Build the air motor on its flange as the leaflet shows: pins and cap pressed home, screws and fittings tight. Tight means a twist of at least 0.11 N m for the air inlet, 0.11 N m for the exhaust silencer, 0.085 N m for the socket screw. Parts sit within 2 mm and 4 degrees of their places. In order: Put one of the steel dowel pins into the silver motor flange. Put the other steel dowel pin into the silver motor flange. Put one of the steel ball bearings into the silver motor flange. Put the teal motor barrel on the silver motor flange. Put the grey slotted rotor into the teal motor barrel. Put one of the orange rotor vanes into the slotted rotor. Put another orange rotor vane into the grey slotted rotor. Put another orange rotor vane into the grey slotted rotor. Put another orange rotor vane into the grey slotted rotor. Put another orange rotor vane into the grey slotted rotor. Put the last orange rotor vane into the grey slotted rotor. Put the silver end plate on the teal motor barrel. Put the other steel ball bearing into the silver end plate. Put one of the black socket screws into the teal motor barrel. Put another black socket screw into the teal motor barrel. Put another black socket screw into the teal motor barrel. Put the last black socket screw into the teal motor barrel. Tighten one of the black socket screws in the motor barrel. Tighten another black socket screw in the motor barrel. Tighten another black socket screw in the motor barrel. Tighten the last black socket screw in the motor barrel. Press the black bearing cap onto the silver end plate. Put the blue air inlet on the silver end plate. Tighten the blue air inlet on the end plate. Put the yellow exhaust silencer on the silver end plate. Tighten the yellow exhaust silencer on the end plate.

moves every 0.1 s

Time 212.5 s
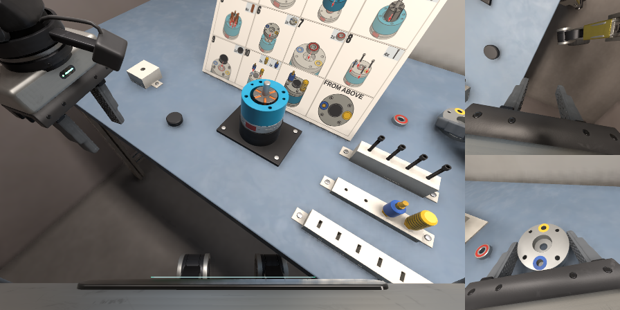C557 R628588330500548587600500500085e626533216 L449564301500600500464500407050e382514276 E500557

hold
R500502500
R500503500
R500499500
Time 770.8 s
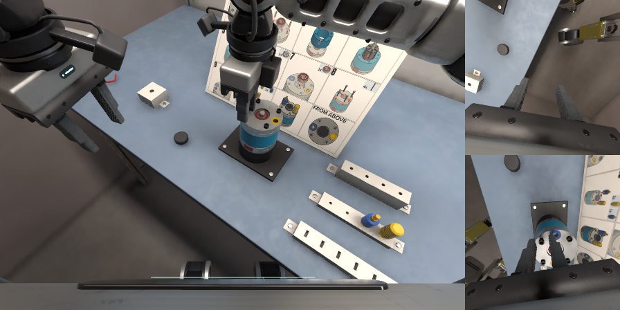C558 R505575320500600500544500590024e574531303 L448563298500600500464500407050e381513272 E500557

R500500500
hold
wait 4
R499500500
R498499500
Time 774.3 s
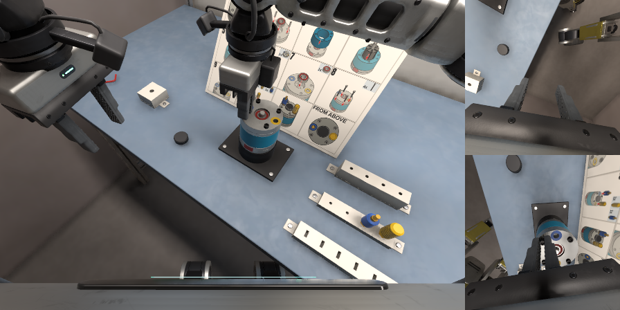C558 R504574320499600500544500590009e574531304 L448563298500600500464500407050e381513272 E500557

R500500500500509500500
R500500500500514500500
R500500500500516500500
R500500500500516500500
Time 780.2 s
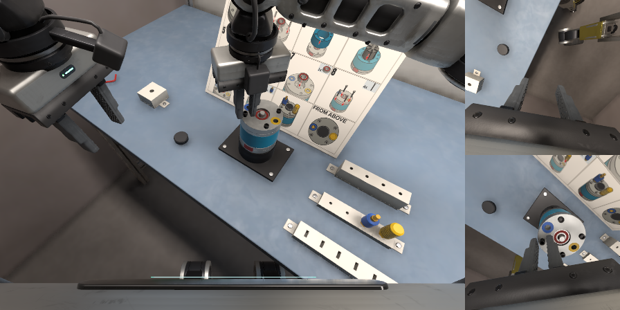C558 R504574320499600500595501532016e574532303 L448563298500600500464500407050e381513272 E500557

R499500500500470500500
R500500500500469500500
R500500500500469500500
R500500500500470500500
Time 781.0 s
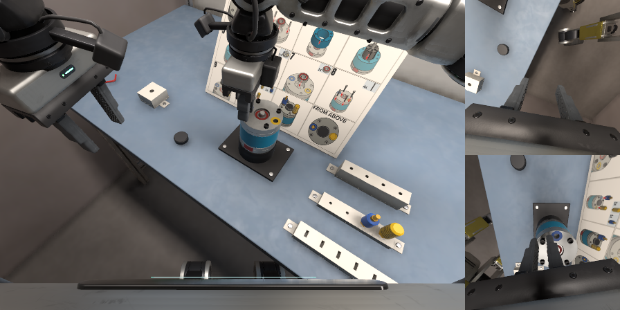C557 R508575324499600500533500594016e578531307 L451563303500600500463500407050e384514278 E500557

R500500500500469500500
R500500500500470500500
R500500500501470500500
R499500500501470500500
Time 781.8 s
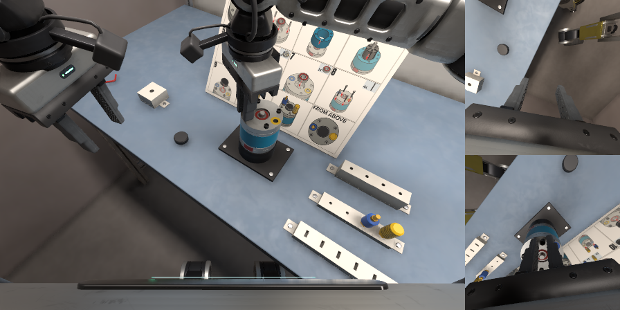C558 R504574320499600500459500591016e574530303 L448563298500600500464500407050e381513272 E500557

hold
hold
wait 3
R501500500500500500496
hold
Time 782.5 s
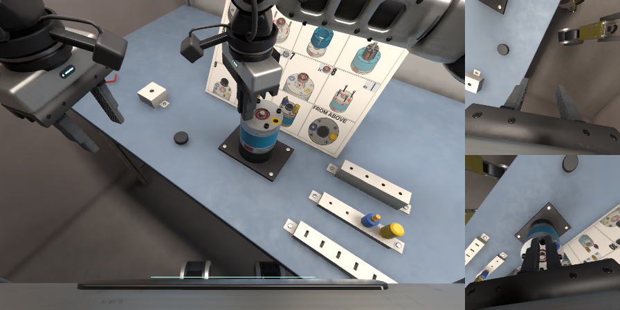C558 R504574320499600500459500591012e574530303 L448563298500600500464500407050e381513272 E500557

R500500500500500500497
hold
R500500499500500500497
hold
hold
R500500500
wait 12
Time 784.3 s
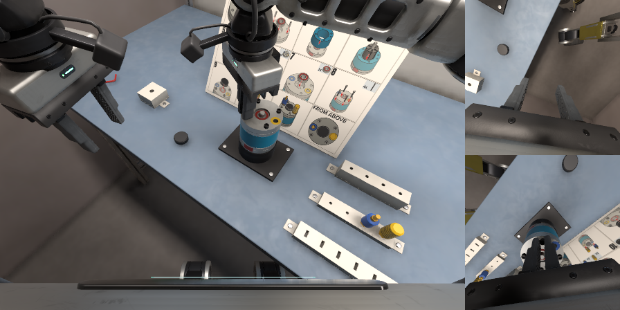C558 R504574320499600500459500591009e574530303 L448563298500600500464500407050e381513272 E500557

R500500500500509500500
R500500500500525500500
R500500500500536500500
R500500500500539500500
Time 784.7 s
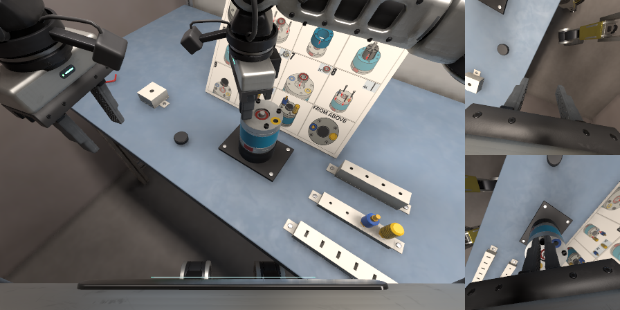C558 R504574320499600500490500600009e574530303 L448563298500600500464500407050e381513272 E500557

R500500500500539500500
R500500500500539500500
R500500500500540500500
R500500500500540500500
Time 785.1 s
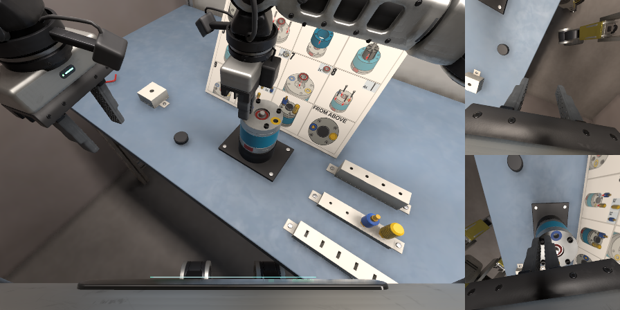C558 R504574320500600500548500588009e574531303 L448563298500600500464500407050e381513272 E500557

R500500500500539500500
R500500500500539500500
R500500500500539501500
R500500500500539501500
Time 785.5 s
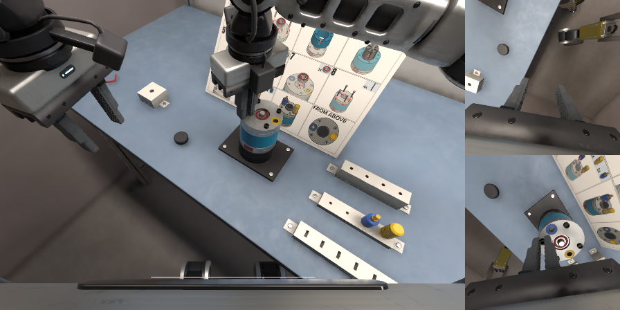C558 R504575320499600501589500546009e574531303 L448563298500600500464500407050e381513272 E500557

R500500500500539500500
R500500500499539500500
R500500500500540500500
R500500500500540500500
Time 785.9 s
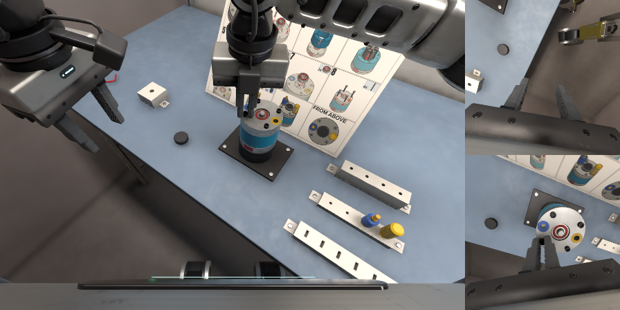C558 R504575320499600501599501487009e574532303 L448563298500600500464500407050e381513272 E500557

R500500500500539500500
R500500500500539500500
R500500500500539500500
R500500500500539500500
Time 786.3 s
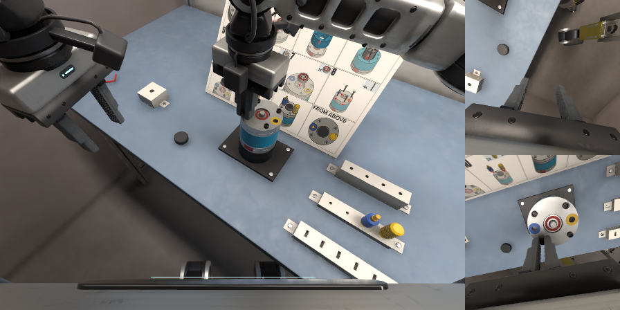C558 R504575320500600501575501434009e573533303 L448563298500600500464500407050e381513272 E500557

R500500500500539500500
R500500500500531500500
R500500500500515500500
hold
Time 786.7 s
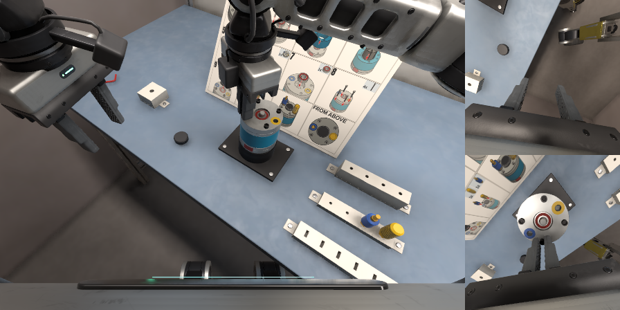C558 R504575320500600501541501409009e573534303 L448563298500600500464500407050e381513272 E500557

hold
R500500500500500500507
hold
hold
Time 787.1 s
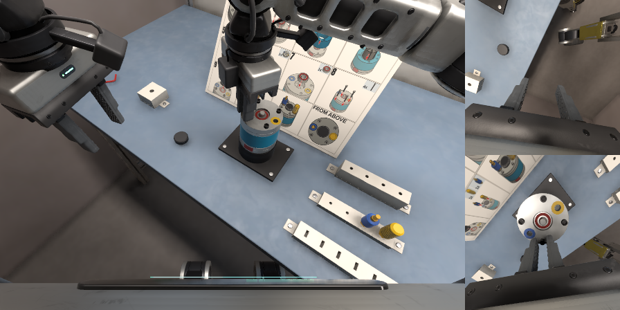C558 R504575320500600501540501408016e573534303 L448563298500600500464500407050e381513272 E500557

hold
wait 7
R500500500500493500500
R500500500500481500500
R500500500500472500500
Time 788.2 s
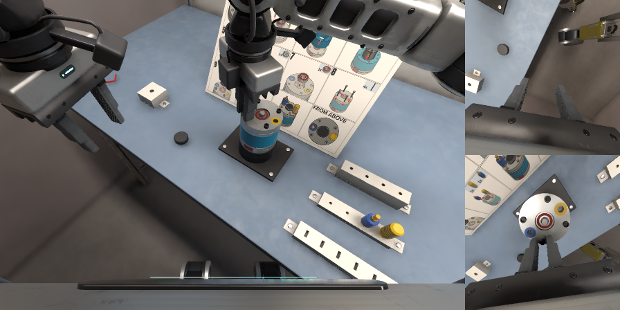C558 R504575320500600501552501415016e573533303 L448563298500600500464500407050e381513272 E500557

R500500500500470500500
R500500500500470500500
R501500500500469500500
R501500500500469500500
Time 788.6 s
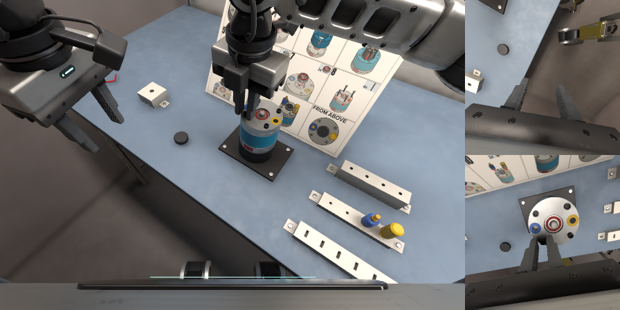C558 R504575320500600501585501447016e574533303 L448563298500600500464500407050e381513272 E500557

R500500500500470500500
R499500500500470500500
R499500500500470500500
R500500500501469500500
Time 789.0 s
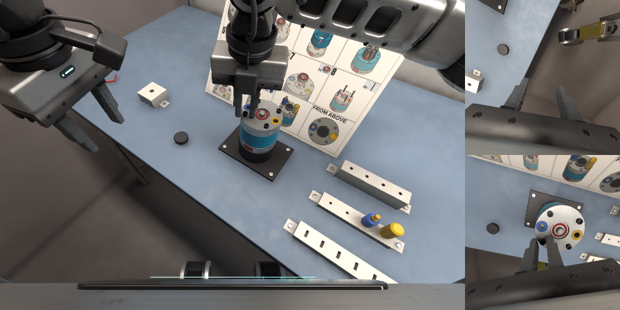C558 R504575320499600500600501491016e574532303 L448563298500600500464500407050e381513272 E500557

R500500501501469500500
R500500501500470500500
R500500500500470500500
R500500499500470500500
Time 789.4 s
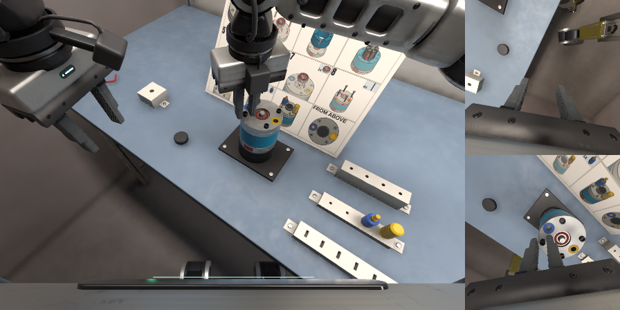C558 R504575320499600501593501537016e574532303 L448563298500600500464500407050e381513272 E500557

R500500500500470500500
R500500500500469500500
R500500500500469500500
R500500500500470500500
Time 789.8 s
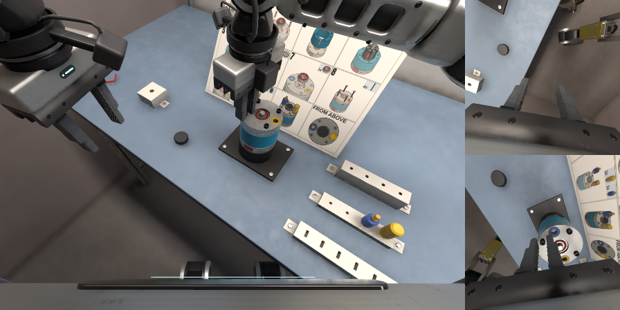C558 R504575320499600500566500575016e574531303 L448563298500600500464500407050e381513272 E500557

R500500500500470500500
R500500500500469500500
R500500500500469500500
R500500500500470500500
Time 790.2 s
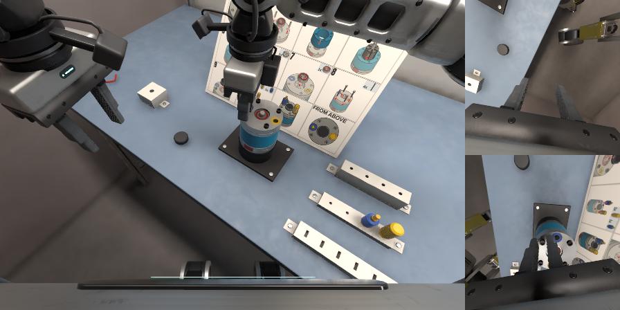C558 R504575320499600500526500597016e574531303 L448563298500600500464500407050e381513272 E500557

R500500500500470500500
R500500500500470500500
R500500500501470500500
R500500499501469500500
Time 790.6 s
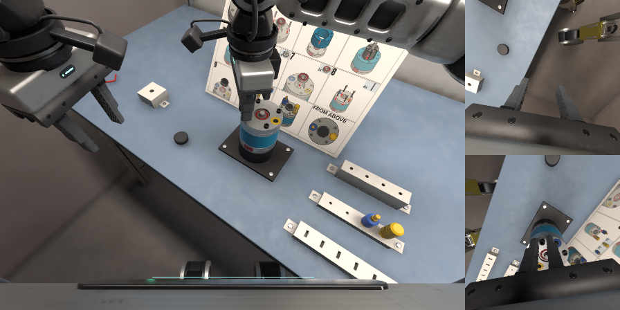C558 R504575320499600500480500598016e574530303 L448563298500600500464500407050e381513272 E500557

R500500500500476500500
R500500500500489500500
R500500500
hold
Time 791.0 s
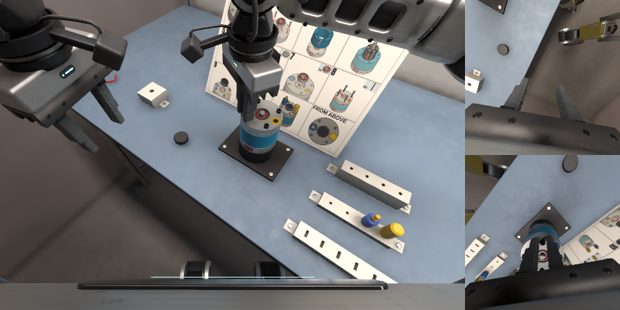C558 R504575320499600500459500591016e574530303 L448563298500600500464500407050e381513272 E500557

hold
R500500501
hold
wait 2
R500500500500500500496
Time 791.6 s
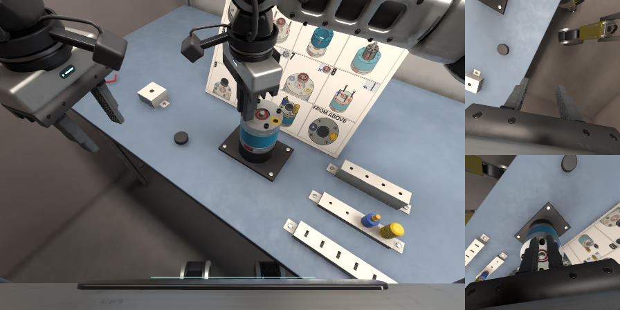C558 R504575320499600500460500591016e574530303 L448563298500600500464500407050e381513272 E500557

hold
R500500500500500500497
hold
R500500500500500500497
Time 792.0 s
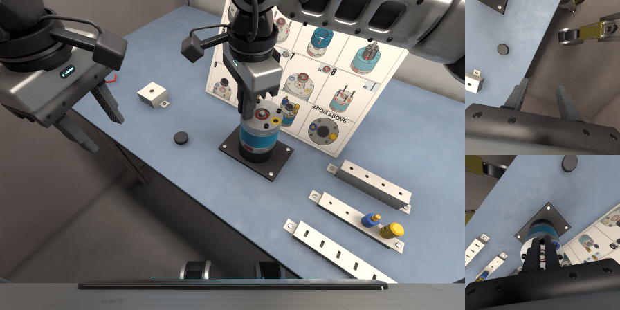C557 R508575324499600500461500592009e578531307 L451563303500600500463500407050e384514278 E500557

hold
hold
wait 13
R500500500500509500500
R500500500500525500500
